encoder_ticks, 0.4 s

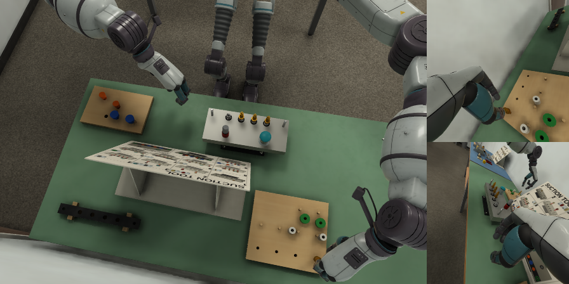R joints 123 67 -81 132 88 -59 8, 576 -148 899, 0 0 -100, 53 85 0, 32, tips 21 32 153, 34 84 155, 9 85 154. L joints -43 140 75 51 120 -56 -31, 1005 367 924, -1 -1 -100, -82 57 0, 11, tips 21 -36 153, 23 -80 155, 9 -55 92. Torso joints 280. Base. Camera 1052 104 1772, -35 -10 -93, -19 98 -3
3442,2815,1130,3555,3051,1380,2140,32,21,32,153,34,84,155,9,85,154,1556,3641,2901,2628,3411,1408,1697,11,21,-36,153,23,-80,155,9,-55,92,280,0,0,2048

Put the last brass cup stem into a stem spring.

3442,2816,1130,3555,3051,1381,2139,32,21,32,153,34,84,155,9,85,154,1529,3650,2901,2611,3413,1432,1680,11,21,-36,153,23,-81,155,9,-55,92,280,0,0,2048
